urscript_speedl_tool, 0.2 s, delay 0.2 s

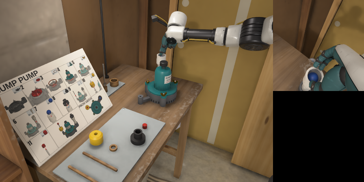R 133 414 1062, -29 95 9, 28 0 96, 31, tips 15 23 125, 24 68 126, 6 70 125, -10 42 59, -22 41 54. Base. Camera 1410, 0 52 85, 100 0 0

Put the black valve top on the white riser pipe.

speedl(in_tool([0.000, 0.000, 0.000, 0.00, 0.00, 0.00]), a=5)
rq_move(147)
set_thumb([0.000, 0.000, 0.000])
set_index([0.000, 0.000, 0.000])
set_middle([0.000, -0.009, 0.000])
set_ring([0.000, -0.002, 0.005])
set_little([0.002, -0.001, 0.006])
set_base([0.000, 0.000, 0.00])
